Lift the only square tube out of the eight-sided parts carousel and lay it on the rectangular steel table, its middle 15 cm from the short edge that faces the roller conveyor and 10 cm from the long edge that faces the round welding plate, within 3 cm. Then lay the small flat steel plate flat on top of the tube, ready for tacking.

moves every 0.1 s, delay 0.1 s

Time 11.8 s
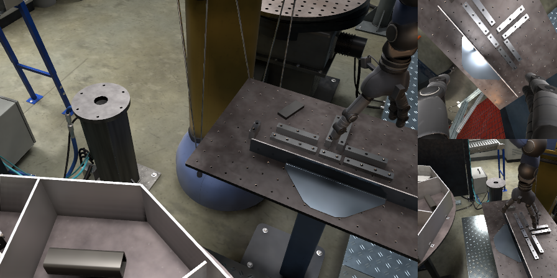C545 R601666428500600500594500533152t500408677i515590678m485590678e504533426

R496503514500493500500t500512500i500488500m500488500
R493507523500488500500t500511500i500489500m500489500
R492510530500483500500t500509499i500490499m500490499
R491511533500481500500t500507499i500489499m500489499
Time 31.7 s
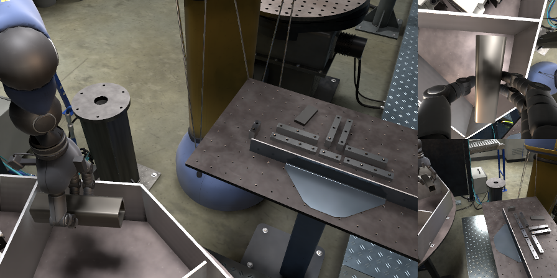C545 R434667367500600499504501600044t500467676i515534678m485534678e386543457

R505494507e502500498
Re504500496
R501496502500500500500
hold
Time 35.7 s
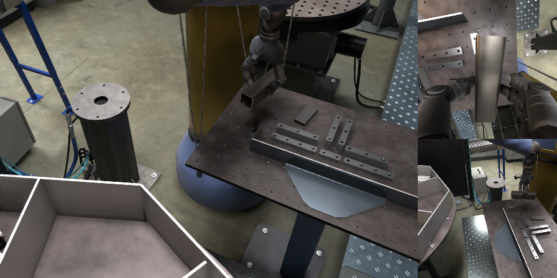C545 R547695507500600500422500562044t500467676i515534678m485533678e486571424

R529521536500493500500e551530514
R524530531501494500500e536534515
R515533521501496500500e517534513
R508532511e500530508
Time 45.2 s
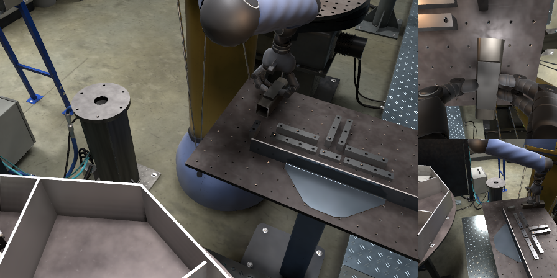C545 R559716522500600500415500553034t500472658i515528659m485528659e512594433

hold
Rt500509497i500492498m500492498
R501501501t500503499i500497500m500497500
R501500501t500499500i500501500m500501500
Rt500498500i500502500m500502500
R500499501t500497500i500503500m500503500
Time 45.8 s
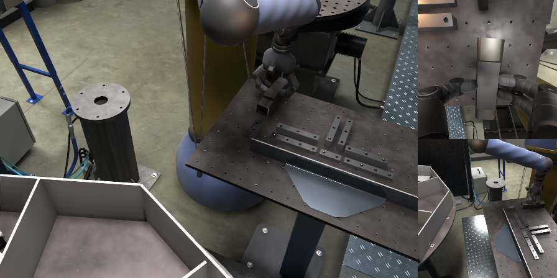C545 R559716522500600500415500553035t500471658i515528659m485528659e512594433

R500497501t500496500i500504502m500504502
R501493501t500494502i500505503m500505503
R501487501t500496501i500503501m500503501
R500477502t500495508i500510513m500510513
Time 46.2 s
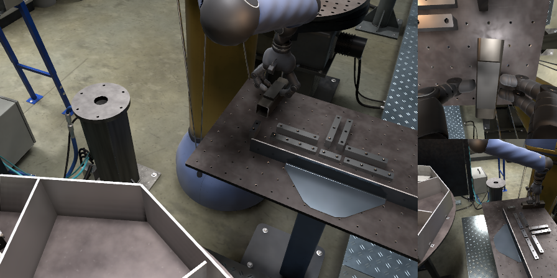C545 R559715522500600500415500553045t500466658i515533660m485533660e512593433

R500468502t500486517i500516517m500516517
R501460501t500482516i500515513m500515513
R501455501t500486509i500510505m500510505e508459493
R501457501t500493503i500506502m500506502e516443493
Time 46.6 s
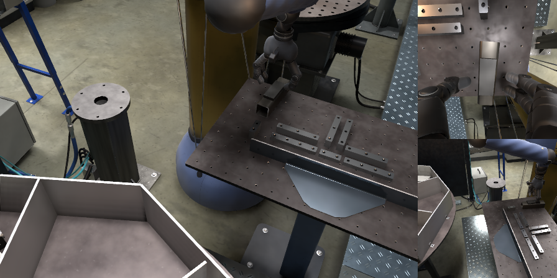C545 R559702522500600500415500553075t500451674i515549676m485549676e515583431

R501464501e516445497
R501475501t500498499e506465498
R500484501e497483497
R500492500e494493497
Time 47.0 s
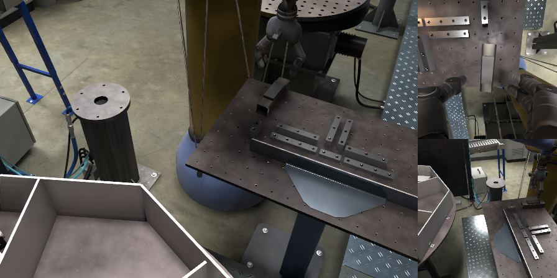C545 R559687522500600500415500553089t500444677i515555678m485555678e522563430

Re495497498
hold
hold
hold
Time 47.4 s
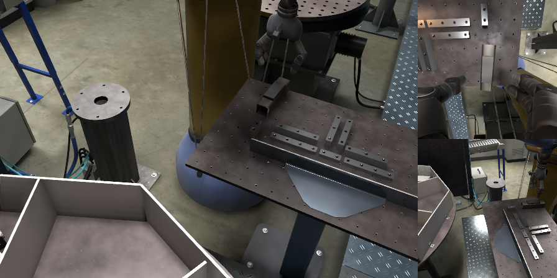C545 R559685522500600500415500553090t500443676i515555678m485555678e522561430

hold
hold
hold
hold
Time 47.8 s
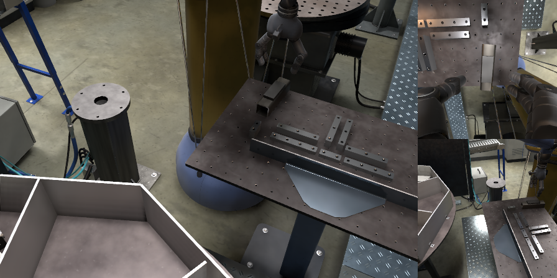C545 R559685522500600500415500553090t500443676i515555678m485555678e522561430

hold
hold
hold
hold
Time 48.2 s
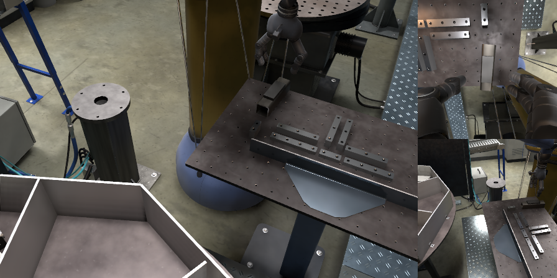C545 R559685522500600500415500553090t500443676i515555678m485555678e522561430

done
